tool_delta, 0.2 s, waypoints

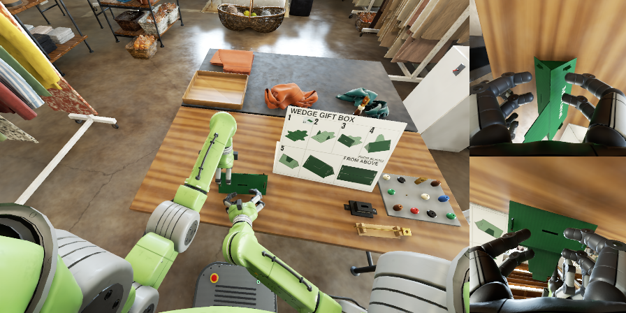R 35 677 293, 8 56 83, -96 26 -8, 47, tips 18 -32 133, 18 31 132, -18 30 132, -18 -30 131. L -39 661 375, -1 99 -13, 7 13 99, 46, tips 18 32 131, 18 -30 131, -18 -30 130, -18 31 130. Base. Camera 742, 0 82 58, 100 0 0

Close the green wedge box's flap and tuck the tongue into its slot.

R493490486502498475486t500504497i500489499m500489499r500511499 L497509502492495500501t500499499i500500500m500500500r500500500 B500500500
